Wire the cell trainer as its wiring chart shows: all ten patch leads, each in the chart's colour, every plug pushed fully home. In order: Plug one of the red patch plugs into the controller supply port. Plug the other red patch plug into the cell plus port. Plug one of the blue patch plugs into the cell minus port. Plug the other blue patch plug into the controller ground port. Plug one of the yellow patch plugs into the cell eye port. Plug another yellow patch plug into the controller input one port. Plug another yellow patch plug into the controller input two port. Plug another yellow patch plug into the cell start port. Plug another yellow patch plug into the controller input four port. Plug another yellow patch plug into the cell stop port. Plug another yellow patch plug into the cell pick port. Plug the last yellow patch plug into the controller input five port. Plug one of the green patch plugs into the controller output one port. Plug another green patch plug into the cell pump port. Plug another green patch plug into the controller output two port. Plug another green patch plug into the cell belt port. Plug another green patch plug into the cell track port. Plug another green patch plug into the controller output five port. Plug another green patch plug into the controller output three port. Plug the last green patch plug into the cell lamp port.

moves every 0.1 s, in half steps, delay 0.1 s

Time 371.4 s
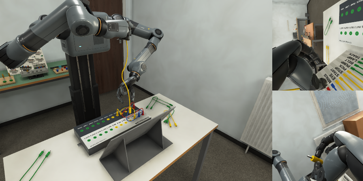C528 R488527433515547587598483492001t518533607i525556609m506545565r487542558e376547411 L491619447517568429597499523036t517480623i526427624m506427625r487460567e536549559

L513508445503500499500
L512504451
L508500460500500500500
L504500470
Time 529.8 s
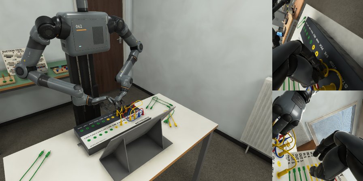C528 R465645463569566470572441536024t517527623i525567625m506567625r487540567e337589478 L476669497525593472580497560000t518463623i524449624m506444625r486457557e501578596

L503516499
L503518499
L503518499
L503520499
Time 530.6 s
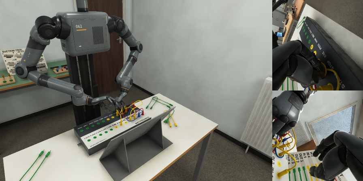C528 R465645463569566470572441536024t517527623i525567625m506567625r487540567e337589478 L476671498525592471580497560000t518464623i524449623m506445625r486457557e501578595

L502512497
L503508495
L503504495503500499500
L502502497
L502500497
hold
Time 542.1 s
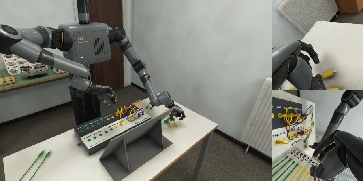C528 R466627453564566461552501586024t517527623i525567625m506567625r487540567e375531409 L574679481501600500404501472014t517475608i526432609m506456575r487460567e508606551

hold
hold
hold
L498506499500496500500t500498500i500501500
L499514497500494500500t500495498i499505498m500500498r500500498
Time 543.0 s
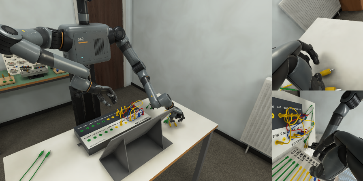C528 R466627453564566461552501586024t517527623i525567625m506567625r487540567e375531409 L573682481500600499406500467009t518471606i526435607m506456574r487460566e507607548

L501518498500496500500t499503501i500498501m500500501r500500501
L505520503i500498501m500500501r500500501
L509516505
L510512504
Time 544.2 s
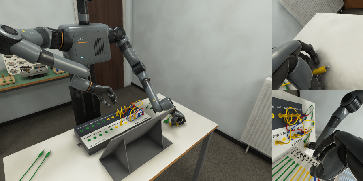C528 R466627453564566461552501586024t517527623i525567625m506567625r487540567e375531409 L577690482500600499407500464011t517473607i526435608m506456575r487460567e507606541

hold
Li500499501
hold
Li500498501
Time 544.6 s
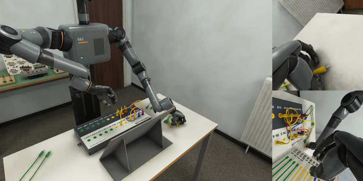C528 R466627453564566461552501586024t517527623i525567625m506567625r487540567e375531409 L578690482501600499407500464011t517473607i526435609m506456575r487460567e507606541

Lt501498501i500502501
Lt500495500i499504500
hold
Li500505500
Li500505500
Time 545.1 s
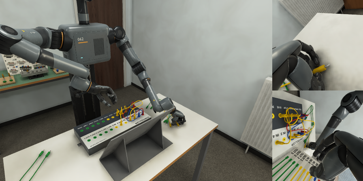C528 R466627453564566461552501586024t517527623i525567625m506567625r487540567e375531409 L578690482501600499407500464006t517470607i525438609m506456575r487460567e507606541

Lt500499500
Lt500498500i499504500
Lt500501500i500500501
Lt501499499i500502499m500500499r500500499
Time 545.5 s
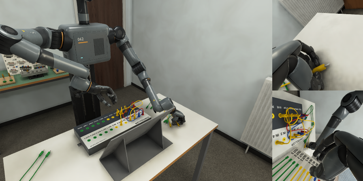C528 R466627453564566461552501586024t517527623i525567625m506567625r487540567e375531409 L578690482501600499407500464002t517468607i525443609m506456575r487460567e507606541

Lt501498499i500502498m500500497r500500497
Lt501496499i500504498
Li500503499m500500497r500500497
Lm500500497r500500497
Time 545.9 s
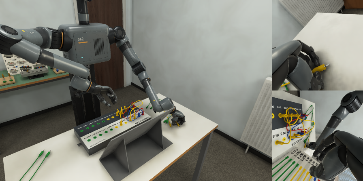C528 R466627453564566461552501586024t517527623i525567625m506567625r487540567e375531409 L578690482500600499407500464001t518468607i525444608m506456572r487460564e507606541

L500500500i500503499m500500497r500500497
Lt500497499m500500497r500500497
L501498498
Lm500500497r500499498
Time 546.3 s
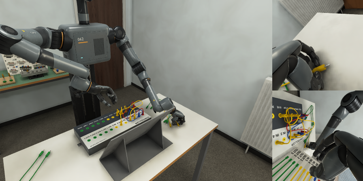C528 R466627453564566461552501586024t517527623i525567625m506567625r487540567e375531409 L578690482500600499407500464001t517467607i525444608m506456569r487460561e507606541

hold
L500496500
L500494500
L501492503
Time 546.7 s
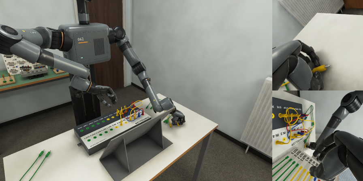C528 R466627453564566461552501586024t517527623i525567625m506567625r487540567e375531409 L578689482500600499407500464001t517467607i525444608m506456566r487459559e507606541

L500490500
L500488500
L500484500
L500480500
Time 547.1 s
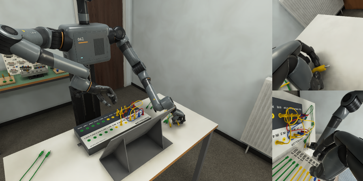C528 R466627453564566461552501586024t517527623i525567625m506567625r487540567e375531409 L578687482500600499407500464001t517467607i525444608m506456566r487459559e507606543

L499480502
L499488502
L500494500
hold
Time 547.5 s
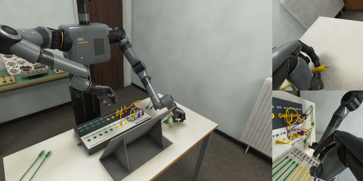C528 R466627453564566461552501586024t517527623i525567625m506567625r487540567e375531409 L578684482500600499407500464001t517467607i525444608m506456566r487459559e507606545

hold
L499494502497504498500
L496486502490510496500
L494476506486516496500
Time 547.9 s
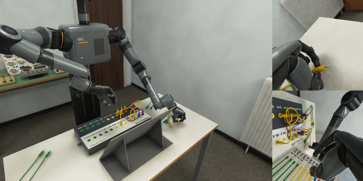C528 R466627453564566461552501586024t517527623i525567625m506567625r487540567e375531409 L578683482501600499406500465001t517467607i525444608m506456566r487459559e507606546

L493470507483518494500
L492468509483518494500e501496571
L493468507483520494500
L493470507482520496500
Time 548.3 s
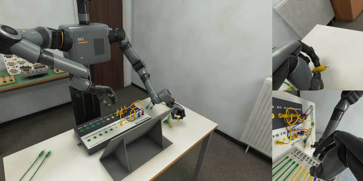C528 R466627453564566461552501586024t517527623i525567625m506567625r487540567e375531409 L576677483504599487403501477001t517467607i525444608m506456566r487459559e507606560

L493472507482520496500
L495470509483520497500
L494470510482520498500
L494472510483522501500
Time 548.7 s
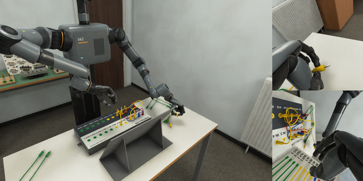C528 R466627453564566461552501586024t517527623i525567625m506567625r487540567e375531409 L575670485505596473400502492001t517467607i525444608m506456566r487459559e507604573

L492472509483522501500
L493470507485522502500
L493470507485522502500e509468543
L491470506483522501500
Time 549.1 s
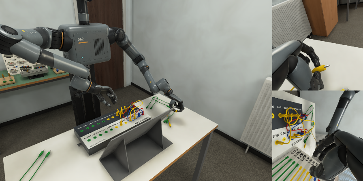C528 R466627453564566461552501586024t517527623i525567625m506567625r487540567e375531409 L573664487498592461400502508001t517467607i525444608m506456566r487459559e507599584

L492472509484522499500
L492472509486522501500
L491472506485522502500
L493474507485522502500
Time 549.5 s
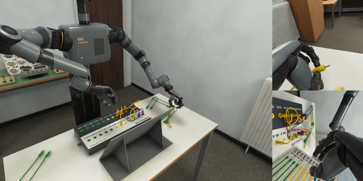C528 R466627453564566461552501586024t517527623i525567625m506567625r487540567e375531409 L571657488491587452403503524001t517467607i525444608m506456566r487459559e508593592

L493476507485520502500
L493478507485518502500
L493480507487516502500
L494486506492512502500
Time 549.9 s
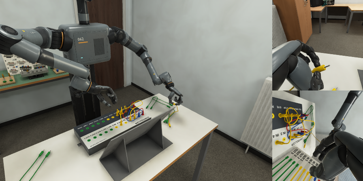C528 R466627453564566461552501586024t517527623i525567625m506567625r487540567e375531409 L569651490482581444408506538001t517467607i525444608m506456566r487459559e511584597

L495490504494508501500
hold
L499500502498502499500
hold
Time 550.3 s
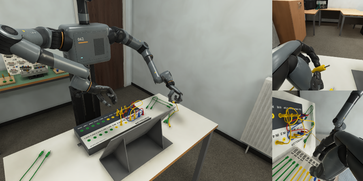C528 R466627453564566461552501586024t517527623i525567625m506567625r487540567e375531409 L568649491478578442410507544001t517467607i525444608m506456566r487459559e513580598

L500500500
hold
hold
R500496500 L500494500
R500482500e500482500 L500482500e503478499
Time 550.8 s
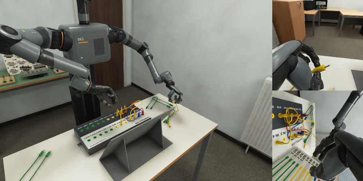C528 R466627453564566461552501586024t517527623i525567625m506567625r487540567e375531409 L568649491478578441411508544001t517467607i525444608m506456566r487459559e513580598

R500466500e500466500 L500466500e503462499
R500454500e500454500 L500452500e502452501
R497448501e499448502 L499446502e502450504
R498450499e499450502 L499450502e501452503
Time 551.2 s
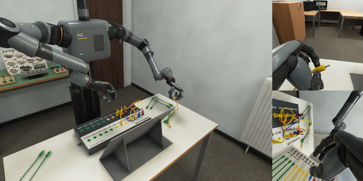C528 R466619453564566461552501586024t517527623i525567625m506567625r487540567e375525410 L568641491478578441411508544001t517467607i525444608m506456566r487459559e514573598

R500458500e500458500 L499460502e500458500
R500464500e501466498 L500466500e499462497
R500478500e502476497 L501476498e498472496
hold
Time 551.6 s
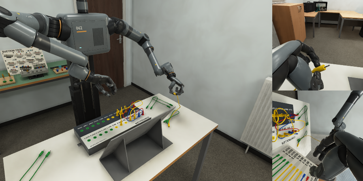C528 R466610453564566461552501586024t517527623i525567625m506567625r487540567e375515410 L568633491478578441410508544001t517467607i525444608m506456566r487459559e514563599

hold
R500498500
hold
hold
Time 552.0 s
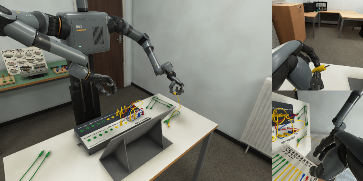C528 R466610453564566461552501586024t517527623i525567625m506567625r487540567e375514409 L568632491478578441411508544001t517467607i525444608m506456566r487459559e514562598

L500496500496506502500
L500494500492510505500
L503486502488516504500
L502482504485518505500
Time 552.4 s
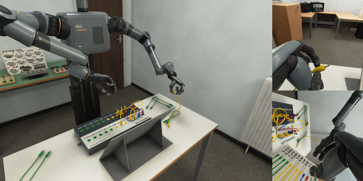C528 R466609453564566461552501586024t517527623i525567625m506567625r487540567e375514409 L567631491473575440413507548001t517467607i525444608m506456566r487459559e516559598

L501476503485520505500
L497474501485520505500
L499470502485520505500
L496468502484520507500
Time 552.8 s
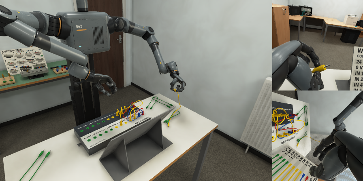C528 R466609453564566461552501586024t517527623i525567625m506567625r487540567e375514409 L567625492461567436420511560001t517467607i525444608m506456566r487459559e523549594

L496466502484520507500
L496464502485520505500
L496460502487522506500
L494460501489522507500
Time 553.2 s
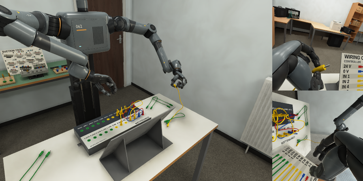C528 R466609453564566461552501586024t517527623i525567625m506567625r487540567e375514409 L566618492449558436430515570001t517467607i525444608m506456566r487459559e526545591

L493456500491520506500
L491454499494520506500
L489454498494518506500
L489456498492518505500
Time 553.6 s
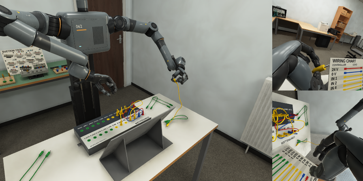C528 R466609453564566461552501586024t517527623i525567625m506567625r487540567e375514409 L565608493437551442441517579000t517467607i525444608m506456566r487459559e528541589

L489456498492516505500
L490456496494516506500
R500500500 L490456496495516504500
L490454496496514502500
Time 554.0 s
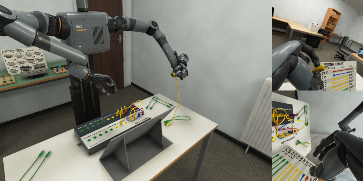C528 R466609453564566461552501586024t517527623i525567625m506567625r487540567e375514409 L562598492428546447450519585000t517467607i525444608m506456566r487459559e530538587

L489454498499512502500
L489454498500512500500
L489456495500512500500
L487454494499510502500
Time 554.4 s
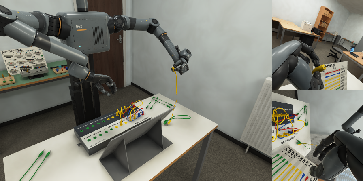C528 R466609453564566461552501586024t517527623i525567625m506567625r487540567e375514409 L560588492424545454458519589000t517467607i525444608m506456566r487459559e530534587

L488454493499510502500
L490454494498510499500
L491460492500508500500
L493466493500508500500
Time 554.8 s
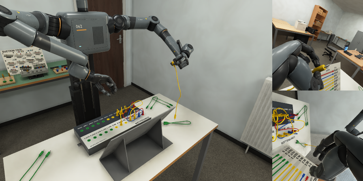C528 R466610453564566461552501586024t517527623i525567625m506567625r487540567e375514409 L558579491421545459464519591000t517467607i525444608m506456566r487459559e531530587

L495474497500506500500
L497482498500504500500
L497490498
Lt502497499i500504498m500499499r500499499
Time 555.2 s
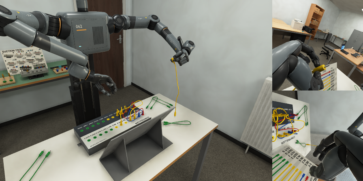C528 R466609453564566461552501586024t517527623i525567625m506567625r487540567e375514409 L556574490419545463468519593000t517467607i525444608m506456566r487459559e531528586

hold
hold
hold
hold
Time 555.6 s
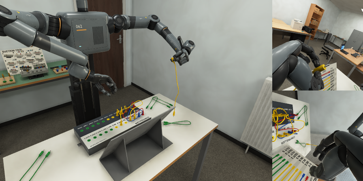C528 R466609453564566461552501586024t517527623i525567625m506567625r487540567e375514409 L556573490419545463468519593001t518467607i525445608m506455565r487458558e531528586

hold
hold
hold
hold
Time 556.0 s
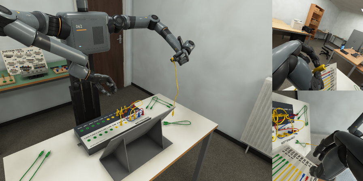C528 R466609453564566461552501586024t517527623i525567625m506567625r487540567e375514409 L556573490419545463468519593001t518467607i525445608m506455565r487458558e531528586

hold
hold
hold
hold
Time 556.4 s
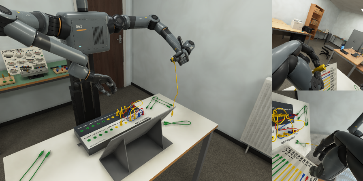C528 R466609453564566461552501586024t517527623i525567625m506567625r487540567e375514409 L556573490419545463468519593001t518467607i525445608m506455565r487458558e531528586

hold
hold
hold
hold
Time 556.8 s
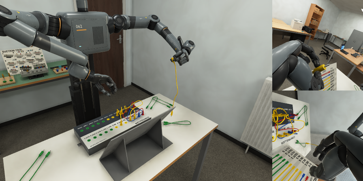C528 R466609453564566461552501586024t517527623i525567625m506567625r487540567e375514409 L556573490419545463468519593001t518467607i525445608m506455565r487458558e531528586

hold
hold
hold
hold
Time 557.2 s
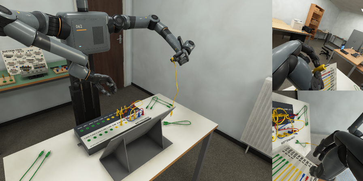C528 R466609453564566461552501586024t517527623i525567625m506567625r487540567e375514409 L556573490419545463468519593001t518467607i525445608m506455565r487458558e531528586

hold
hold
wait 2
L500498500
L495486497500502500500
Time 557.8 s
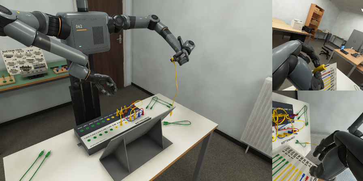C528 R466609453564566461552501586024t517527623i525567625m506567625r487540567e375514409 L556573490419545463468519593001t518467607i525445608m506455565r487458558e531528586

L486470492500504500500
L480458487500506500500
L474450484500508500500
L472448480500510500500t500496499i500503499
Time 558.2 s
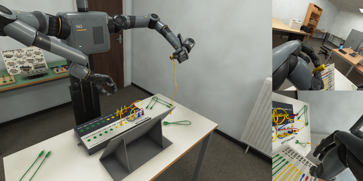C528 R466609453564566461552501586024t517527623i525567625m506567625r487540567e375514409 L554568489418545465470519594001t518467607i525445608m506455565r487458558e531526587

L471450478500510500500
L471450475500510500500
L472452473500508500500
L470454472498508499500
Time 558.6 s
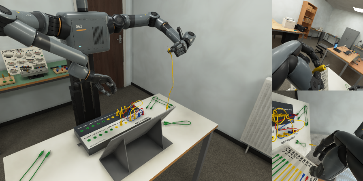C528 R466609453564566461552501586024t517527623i525567625m506567625r487540567e375514409 L548557484416545471477519596001t517467607i525444609m506455565r487458558e531523586

L469458474498508499500
L468460471500508500500
L465462469500508500500
L462462467500508500500
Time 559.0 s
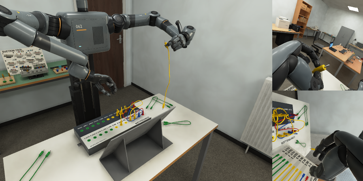C528 R466609453564566461552501586024t517527623i525567625m506567625r487540567e375514409 L541548478414545476483519597001t517467607i525444609m506455565r487458558e532522584

L462464467500508500500
L462468467499508502500
L462470467500508500500
L458472465500508500500
